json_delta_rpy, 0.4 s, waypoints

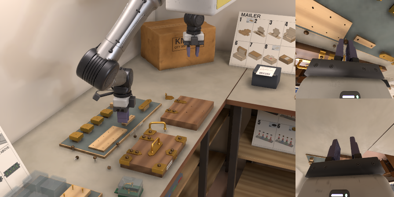R 197 -399 948, 0 0 -100, -86 -50 0, 30. L 239 200 863, 0 0 -100, 30 -95 0, 11. Base. Camera -539 1464 1648, 42 -80 -43, -89 -46 -1

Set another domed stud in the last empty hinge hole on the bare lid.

{"right": {"position": {"x": 0.1, "y": -0.4, "z": -0.2}, "rotation": {"roll": 0.0, "pitch": 0.0, "yaw": 0.1}}, "left": {"position": {"x": -60.1, "y": -137.3, "z": 5.1}, "rotation": {"roll": 0.0, "pitch": 0.0, "yaw": 0.5}, "grip": 0.07}}
